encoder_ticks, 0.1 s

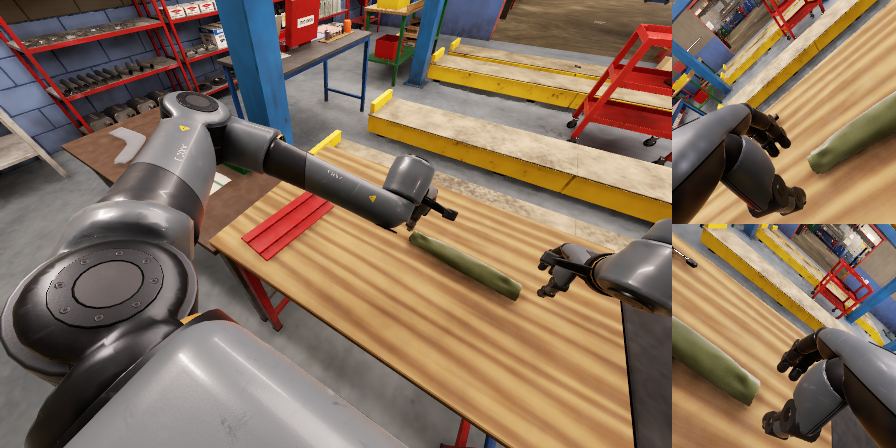R joints 111 74 -124 111 -119 41 -99, 558 -209 153, 3 0 -100, 100 -8 3, 50, tips 17 14 123, 27 80 125, 6 80 125, -16 80 121. L joints 75 62 -89 119 39 -62 86, 582 84 154, 3 0 -100, -100 9 -3, 50, tips 17 -14 123, 27 -80 124, 6 -80 124, -13 -40 67. Torso joints 750. Base. Camera 116 40 621, 55 34 -76, 52 -85 0
3310,2887,637,3311,698,2509,925,50,17,14,123,27,80,125,6,80,125,-16,80,121,2904,2749,1033,3404,2496,1343,3030,50,17,-14,123,27,-80,124,6,-80,124,-13,-40,67,750,0,0,2048

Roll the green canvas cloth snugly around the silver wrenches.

done
